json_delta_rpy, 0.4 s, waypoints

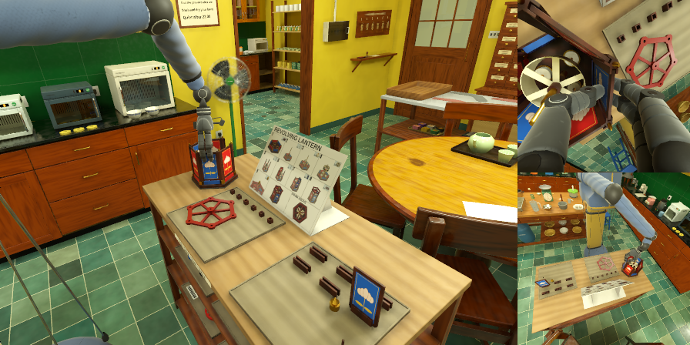R 842 27 153, -14 -22 -97, -59 -77 26, 3, tips 0 -10 175, 15 15 179, -15 15 179. Base. Camera 307 -1088 679, 52 72 -45, 80 -60 -5

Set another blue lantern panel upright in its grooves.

{"arm": {"position": {"x": 0.2, "y": 0.7, "z": -0.2}, "rotation": {"roll": 0.3, "pitch": 0.4, "yaw": 0.0}, "grip": 0.12, "thumb": {"thumb_x": 0.0, "thumb_y": -12.8, "thumb_z": 1.1}, "index": {"index_x": 0.0, "index_y": 7.0, "index_z": -0.1}, "middle": {"middle_x": 0.0, "middle_y": 7.0, "middle_z": -0.1}}}
